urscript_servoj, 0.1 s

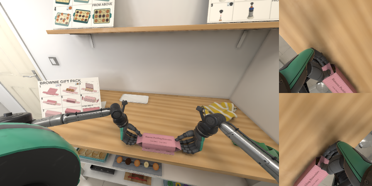R joints 52 28 -60 89 69 -88 121, 450 -5 37, -28 76 -59, 20 -55 -81, 18, tips 15 30 124, 21 63 126, 4 63 126, -12 63 122, -28 65 109. L joints 17 73 -35 124 74 -69 150, 376 210 37, 27 -76 -59, 20 -55 81, 17, tips 15 -31 124, 21 -63 125, 4 -63 126, -13 -63 122, -27 -65 109. Torso joints 336. Base. Head 28 30. Camera 99 42 535, 74 41 -53, 47 -88 -2
servoj([0.9116, 0.4822, -1.0414, 1.5538, 1.2123, -1.5426, 2.1035]) # right
rq_move(207) # right
set_thumb([0.015, 0.030, 0.124]) # right
set_index([0.021, 0.063, 0.126]) # right
set_middle([0.004, 0.063, 0.126]) # right
set_ring([-0.012, 0.063, 0.122]) # right
set_little([-0.028, 0.065, 0.109]) # right
servoj([0.3023, 1.2715, -0.6173, 2.1565, 1.2875, -1.1973, 2.6137]) # left
rq_move(209) # left
set_thumb([0.015, -0.031, 0.124]) # left
set_index([0.021, -0.063, 0.125]) # left
set_middle([0.004, -0.063, 0.126]) # left
set_ring([-0.013, -0.063, 0.122]) # left
set_little([-0.027, -0.065, 0.109]) # left
set_torso([0.336])
set_base([0.000, 0.000, 0.0000])
set_head([0.4881, 0.5245])

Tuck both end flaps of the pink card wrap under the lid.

servoj([0.9146, 0.4883, -1.0329, 1.5686, 1.2182, -1.5479, 2.1092]) # right
rq_move(208) # right
set_thumb([0.015, 0.030, 0.125]) # right
set_index([0.021, 0.063, 0.125]) # right
servoj([0.3088, 1.2799, -0.6069, 2.1631, 1.3049, -1.2046, 2.6132]) # left
rq_move(210) # left
set_thumb([0.015, -0.031, 0.125]) # left
set_index([0.020, -0.063, 0.126]) # left
set_middle([0.004, -0.062, 0.125]) # left
set_little([-0.028, -0.065, 0.109]) # left
set_base([0.000, 0.000, 0.0001])
set_head([0.4855, 0.5243])
